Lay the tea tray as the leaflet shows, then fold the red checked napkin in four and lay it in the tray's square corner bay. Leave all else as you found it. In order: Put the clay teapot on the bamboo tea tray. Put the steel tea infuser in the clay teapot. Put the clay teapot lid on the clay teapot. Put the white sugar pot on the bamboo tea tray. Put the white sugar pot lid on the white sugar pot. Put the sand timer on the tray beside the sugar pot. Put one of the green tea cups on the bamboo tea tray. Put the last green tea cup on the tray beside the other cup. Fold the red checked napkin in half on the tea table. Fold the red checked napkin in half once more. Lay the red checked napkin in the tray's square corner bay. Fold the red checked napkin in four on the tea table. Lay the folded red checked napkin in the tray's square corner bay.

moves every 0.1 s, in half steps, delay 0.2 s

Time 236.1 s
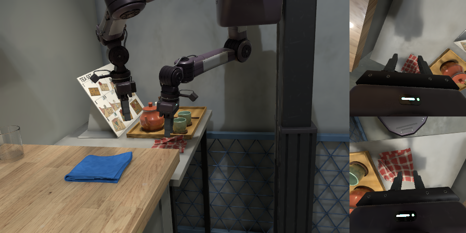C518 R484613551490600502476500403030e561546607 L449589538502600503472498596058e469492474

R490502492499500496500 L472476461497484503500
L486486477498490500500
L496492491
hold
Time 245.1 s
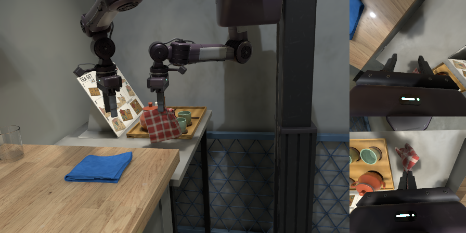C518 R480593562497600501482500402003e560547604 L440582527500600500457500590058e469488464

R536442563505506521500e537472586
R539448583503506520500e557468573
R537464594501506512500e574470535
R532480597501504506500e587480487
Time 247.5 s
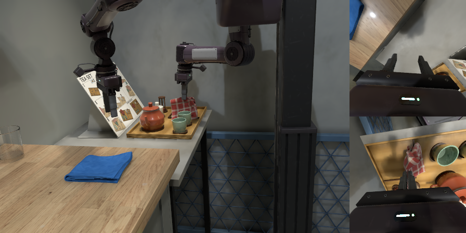C518 R504607652492600501472499404003e557547582 L440582527500600500457500590058e469488464

R512530542498500499500
R511530538498498499500
R513532536496498499500
R513532538496498499500
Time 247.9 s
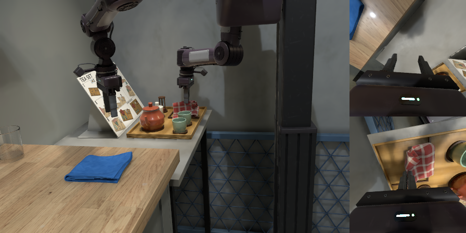C518 R507615663494600499470498405003e548547586 L440582527500600500457500590058e469488464

R511532536496498499500
R509526531496498501500
R508520523498498500500
R505510511
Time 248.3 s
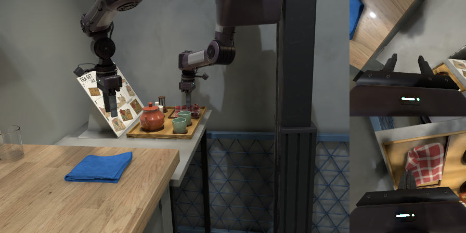C518 R509623672495600495472494404003e542546594 L440582527500600500457500590058e469488464

hold
hold
hold
hold
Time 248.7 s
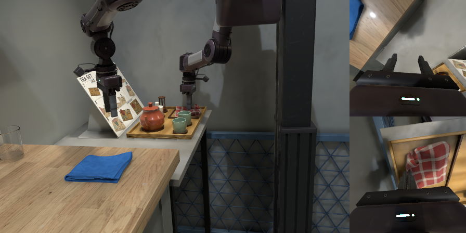C518 R510626675495600494473493404003e540546598 L440582527500600500457500590058e469488464

hold
R502498500500500500511
hold
hold
hold
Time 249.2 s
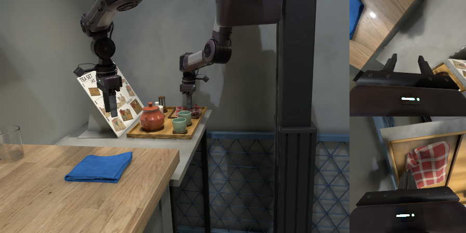C518 R510625675495600494473493404003e540546598 L440582527500600500457500590058e469488464

hold
hold
R502494500
R503484503502500500500
R506476509506500499500
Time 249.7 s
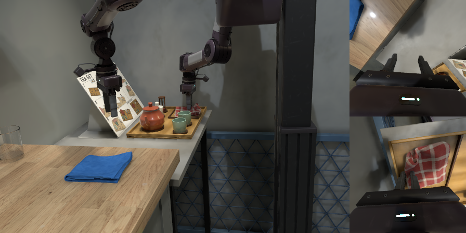C518 R510625675495600494473493404014e540546598 L440582527500600500457500590058e469488464

R508470515510500498500
R504462507510500498500
R496446483
R490442457502498501500
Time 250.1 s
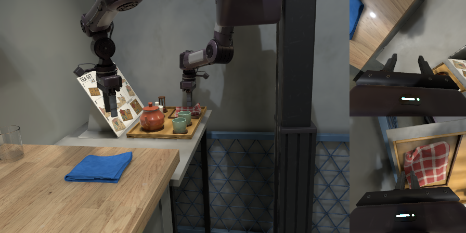C518 R511621677496600498473497404014e542546598 L440582527500600500457500590058e469488464

R485452446500496502500
R485466448499496502500
R489480462
R495488479500498500500
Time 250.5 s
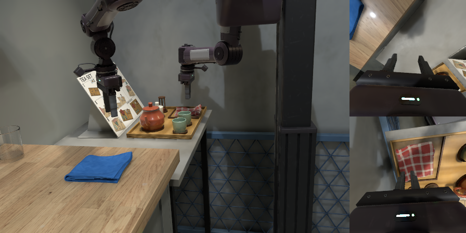C518 R508610671496600501474500403014e550547593 L440582527500600500457500590058e469488464

R498494490
hold
hold
hold
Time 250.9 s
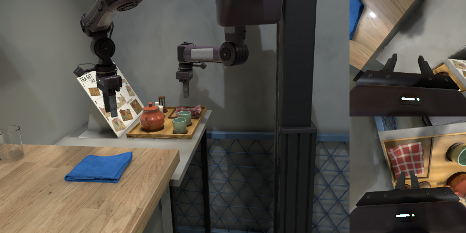C518 R506607665495600501476500403014e554548590 L440582527500600500457500590058e469488464

R516508498500502500527
R532518496499504496540
R546532493499506494540
R552544494499508494540
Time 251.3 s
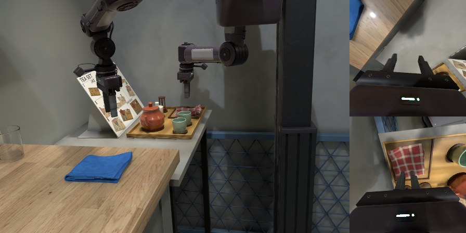C518 R508608665496600501475500403014e554548590 L440582527500600500457500590058e469488464

R536544495499506496540
R514536497500502498540
R504528499
R504524499
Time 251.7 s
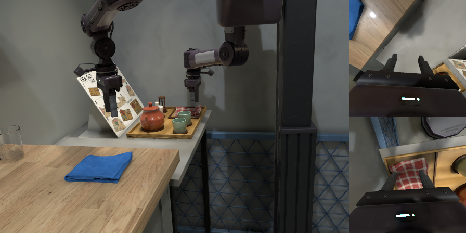C518 R517617664499600500470500404070e553547586 L441582527500600500457500590058e469488464

R503524497
R505522497e479498497
R505520497
R501516498
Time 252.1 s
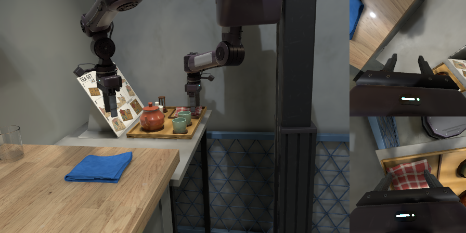C518 R517624664500600499471499404088e550547586 L440582527500600500457500590058e469488464

R502508500
R502498500500500500503
R502482500
R504466499500500500508
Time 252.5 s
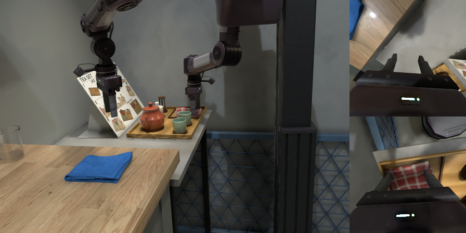C518 R517626664500600500471500404088e547547585 L440582527500600500457500590058e469488464

R502450500
R498438499500500502506
R482432492501498504500
R466432488502496508506
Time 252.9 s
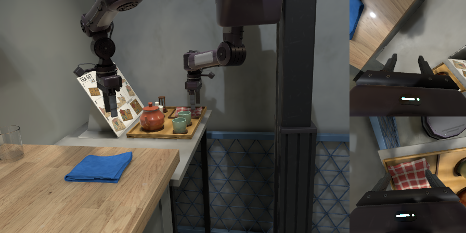C518 R517618664500600500471500404102e551547586 L440582527500600500457500590058e469488464

R457436486502494510500
R453442485502494510500
R464458488501496506500
R480476493501496504500
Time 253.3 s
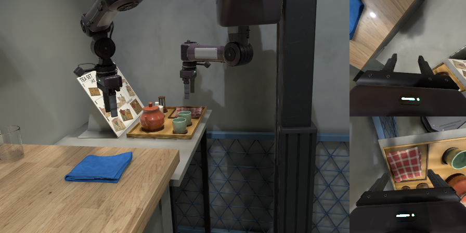C518 R509603662494600502474500403108e558548587 L440582527500600500457500590058e469488464

R493488496
hold
R502500500
hold
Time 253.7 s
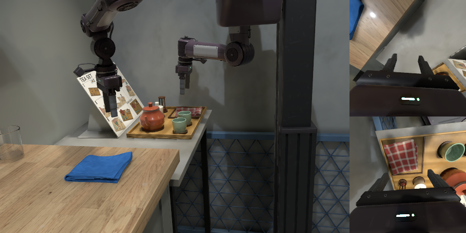C518 R505599660491600502476500403108e559548589 L440582527500600500457500590058e469488464

hold
hold
hold
hold
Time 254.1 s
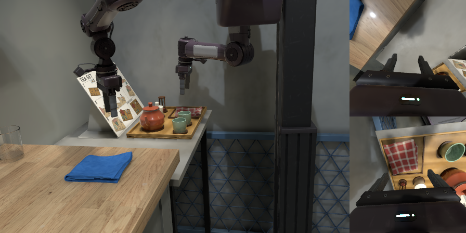C518 R505599660491600502476500403108e559548589 L440582527500600500457500590058e469488464

hold
hold
hold
hold
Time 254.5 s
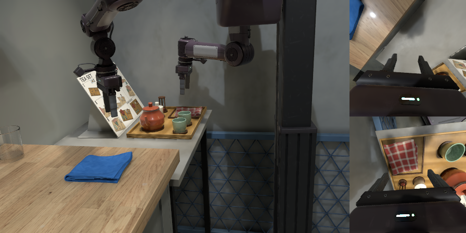C518 R505599660491600502476500403108e559548589 L440582527500600500457500590058e469488464

hold
hold
hold
hold
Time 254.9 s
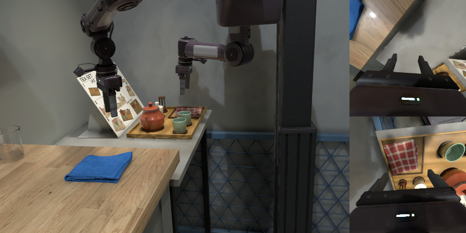C518 R505599660491600502476500403108e559548589 L440582527500600500457500590058e469488464

done
